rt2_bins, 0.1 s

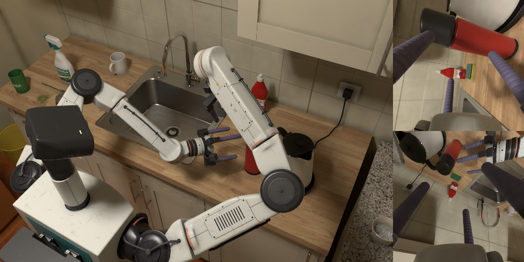R 580 -199 427, 34 -5 -94, -90 27 -34, 114. L 639 -188 182, 74 -66 -15, -43 -29 -85, 116. Camera -250 -617 1328, 56 37 -74, 50 -86 -6

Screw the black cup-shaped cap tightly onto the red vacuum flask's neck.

1 128 128 128 128 128 128 5 128 128 128 128 128 128 0
